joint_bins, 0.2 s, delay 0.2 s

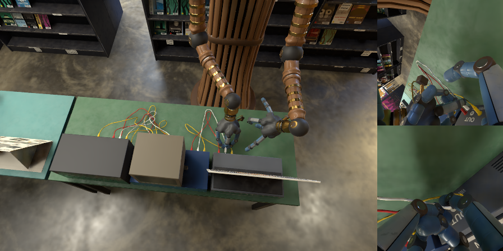R joints 7 4 -37 87 -16 -61 34, 664 -17 842, 55 0 -83, 83 1 55, 0, tips 0 16 153, 10 0 178, 0 -24 111, -10 0 179. L joints 12 15 -12 80 39 -115 -90, 547 119 917, -36 -53 -77, 4 81 -58, 25, tips 0 22 163, 146 0 158, 0 -22 163, -146 0 158. Torso joints 586. Base. Camera 1105 -147 2061, -41 -7 -91, -11 99 -3

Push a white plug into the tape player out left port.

128 129 128 126 129 128 128 0 128 128 128 128 128 128 128 128 128 128 128 128 128 128 128 128 128 128 128 33 128 128 128 128 128 128 128 128 128 128 128 128 128 128 128 128
